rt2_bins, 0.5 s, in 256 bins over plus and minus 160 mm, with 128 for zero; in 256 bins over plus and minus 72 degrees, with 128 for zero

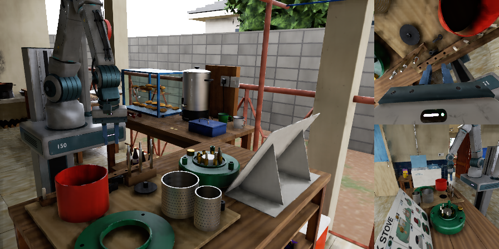R 365 30 984, -10 6 -99, -48 -88 -1, 24. Camera 1156 -418 1279, -67 70 -26, 72 69 2

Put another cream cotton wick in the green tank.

0 101 76 71 128 128 125 199
